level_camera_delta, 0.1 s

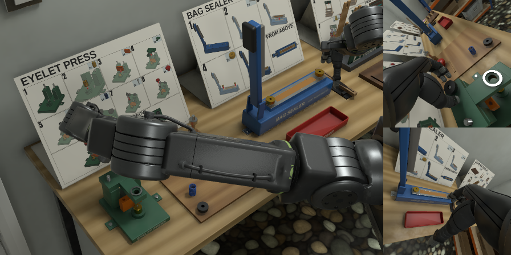R 339 660 909, 0 100 0, -5 0 100, 81, tips 13 -10 103, 18 89 104, 3 89 105, -11 90 102, -24 88 86. L -136 829 762, 0 100 0, -79 -1 -61, 40, tips 13 -13 105, 20 -66 105, 5 -65 105, -9 -34 53, -18 -33 48. Base. Camera 939, 1 68 73, 100 -1 0

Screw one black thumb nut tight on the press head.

R500500500 L500500500500497500500t500500500i500500500m500500500r500500502l500500501 B500500500
